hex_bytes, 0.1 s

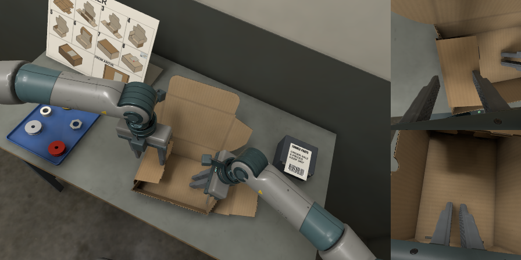R 111 786 257, -38 92 12, 31 0 95, 14. L -34 700 299, 9 99 -4, 95 -10 -28, 64. Camera 806, 12 86 49, 99 -14 0

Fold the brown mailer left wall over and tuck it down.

8298067538067BE7F6C5A7FB8037FD8008008017FC
